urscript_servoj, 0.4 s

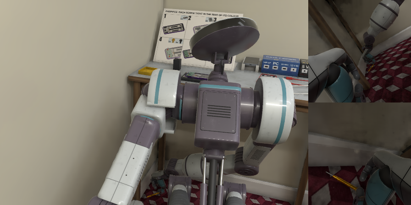R joints 84 2 -86 60 14 -36 44, 708 260 23, 0 0 -100, 76 65 0, 9, tips 24 38 133, 26 79 135, 8 54 93. L joints -21 9 8 119 0 15 12, 269 296 176, 48 -1 -88, -88 0 -48, 3, tips 24 -41 133, 27 -75 135, 9 -54 93. Torso joints 20. Base. Camera -940 68 1254, 92 13 -37, 15 -99 3
servoj([1.4748, 0.0271, -1.5064, 1.0481, 0.2387, -0.6349, 0.7689]) # right
rq_move(237) # right
set_thumb([0.024, 0.038, 0.133]) # right
set_index([0.026, 0.079, 0.135]) # right
set_middle([0.008, 0.054, 0.093]) # right
servoj([-0.3739, 0.1517, 0.1428, 2.0818, 0.0045, 0.2556, 0.2111]) # left
rq_move(249) # left
set_thumb([0.024, -0.041, 0.133]) # left
set_index([0.027, -0.075, 0.135]) # left
set_middle([0.009, -0.054, 0.093]) # left
set_torso([0.020])
set_base([0.000, 0.000, 0.0000])

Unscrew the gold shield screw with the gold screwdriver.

servoj([1.4600, 0.0044, -1.5041, 0.9853, 0.2299, -0.5914, 0.7616]) # right
set_middle([0.008, 0.054, 0.092]) # right
rq_move(248) # left
set_thumb([0.024, -0.042, 0.132]) # left
set_middle([0.009, -0.054, 0.092]) # left
